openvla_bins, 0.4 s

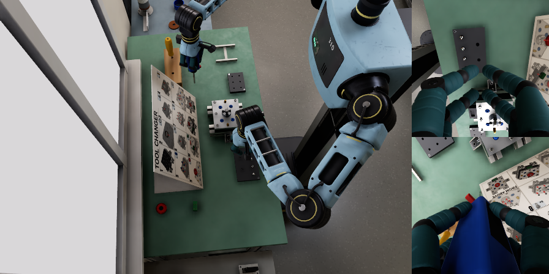R -49 -278 1221, 2 41 91, -37 85 -37, 19, tips 19 -17 130, 19 18 130, -19 17 130, -19 -17 130. L 131 37 1157, 2 42 91, -100 2 2, 3, tips 19 10 131, 19 -10 131, -19 -9 131, -19 10 131. Base. Camera 2106, -2 -41 -91

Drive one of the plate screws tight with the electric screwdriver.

168 160 111 128 128 128 11 128 128 128 129 127 127 129 128 127 129 129 127 128 128 128 128 128 128 8 128 128 128 128 128 128 128 128 128 128 128 128 128 128 128
